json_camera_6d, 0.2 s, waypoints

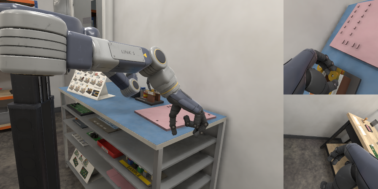R 133 113 600, -3 97 25, 100 4 -2, 49, tips 15 14 125, 24 79 126, 6 78 125, -10 40 66, -21 40 60. L 78 -38 1417, -3 97 26, -100 0 -10, 17, tips 15 -31 124, 24 -64 125, 6 -63 125, -10 -43 56, -22 -42 51. Base. Camera 428, 4 -97 -25
{"right": {"position": [0.133, 0.113, 0.600], "rotation": [0.030, -0.246, 0.969, 0.999, 0.039, -0.022], "gripper": 0.049, "thumb": [0.015, 0.014, 0.125], "index": [0.024, 0.079, 0.126], "middle": [0.006, 0.078, 0.125], "ring": [-0.010, 0.040, 0.066], "little": [-0.021, 0.040, 0.060]}, "left": {"position": [0.078, -0.038, 1.417], "rotation": [0.095, 0.257, -0.962, -0.995, 0.000, -0.098], "gripper": 0.017, "thumb": [0.015, -0.031, 0.124], "index": [0.024, -0.064, 0.125], "middle": [0.006, -0.063, 0.125], "ring": [-0.010, -0.043, 0.056], "little": [-0.022, -0.042, 0.051]}, "base": [0.000, 0.000, 0.000]}

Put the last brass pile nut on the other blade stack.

{"right": {"position": [0.134, 0.112, 0.600], "rotation": [0.031, -0.245, 0.969, 0.999, 0.038, -0.022], "gripper": 0.049, "thumb": [0.015, 0.014, 0.124], "index": [0.024, 0.079, 0.126], "middle": [0.006, 0.078, 0.125], "ring": [-0.010, 0.040, 0.066], "little": [-0.022, 0.040, 0.059]}, "left": {"position": [0.079, -0.035, 1.418], "rotation": [-0.293, 0.229, -0.928, -0.956, -0.089, 0.279], "gripper": 0.002, "thumb": [0.016, -0.050, 0.118], "index": [0.023, -0.055, 0.122], "middle": [0.006, -0.054, 0.121], "ring": [-0.010, -0.043, 0.056], "little": [-0.021, -0.042, 0.050]}, "base": [0.000, 0.000, 0.000]}
